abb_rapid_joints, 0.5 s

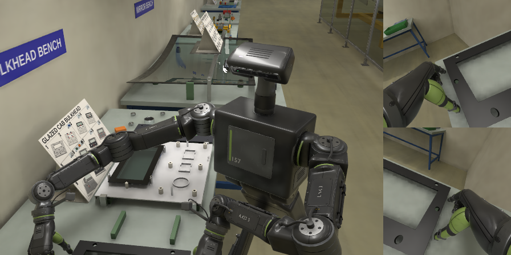R joints 70 43 -71 43 114 -63 -37, 613 -328 29, -18 30 -94, 86 51 0, 65, tips 15 -10 123, 16 98 126, 7 43 74, -10 41 66, -21 39 59. L joints 83 19 -109 122 35 -92 146, 419 8 27, 17 -30 -94, -87 -49 0, 67, tips 15 10 124, 15 -101 125, 6 -43 74, -10 -40 66, -22 -39 60. Torso joints 427. Base. Camera 975 462 846, -71 -56 -43, -62 79 -1
T_ROB_R: MoveAbsJ [70.2,43.0,-70.7,43.0,114.3,-63.3,-37.0], vmax, fine, tool0;
T_ROB_R: g_MoveTo 65.4;
T_ROB_R: Set_thumb [15.1,-9.6,123.5];
T_ROB_R: Set_index [15.5,98.3,126.0];
T_ROB_R: Set_middle [6.6,43.3,73.7];
T_ROB_R: Set_ring [-10.1,40.6,66.0];
T_ROB_R: Set_little [-21.3,38.7,59.2];
T_ROB_L: MoveAbsJ [83.2,19.3,-108.6,121.7,34.7,-92.3,146.0], vmax, fine, tool0;
T_ROB_L: g_MoveTo 67.1;
T_ROB_L: Set_thumb [15.0,9.8,123.7];
T_ROB_L: Set_index [15.0,-101.4,125.1];
T_ROB_L: Set_middle [6.1,-43.3,74.4];
T_ROB_L: Set_ring [-9.8,-40.4,66.3];
T_ROB_L: Set_little [-21.5,-39.2,59.5];
Set_torso [427.2];
Set_base [0.0,0.0,0.0];

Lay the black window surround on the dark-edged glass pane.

T_ROB_R: MoveAbsJ [69.6,44.2,-70.9,46.7,113.6,-61.9,-34.7], vmax, fine, tool0;
T_ROB_R: g_MoveTo 65.7;
T_ROB_R: Set_thumb [15.1,-10.5,123.8];
T_ROB_R: Set_index [15.4,102.6,124.4];
T_ROB_R: Set_middle [6.7,43.3,73.8];
T_ROB_R: Set_ring [-10.1,40.3,65.3];
T_ROB_R: Set_little [-21.1,38.6,59.2];
T_ROB_L: MoveAbsJ [83.0,18.2,-108.1,120.2,35.1,-92.2,145.6], vmax, fine, tool0;
T_ROB_L: g_MoveTo 67.2;
T_ROB_L: Set_thumb [14.9,9.9,124.2];
T_ROB_L: Set_index [15.0,-103.3,125.1];
T_ROB_L: Set_middle [6.1,-43.2,74.9];
T_ROB_L: Set_ring [-9.8,-40.4,66.8];
T_ROB_L: Set_little [-21.5,-39.0,60.1];
Set_base [-0.1,-0.1,0.0];
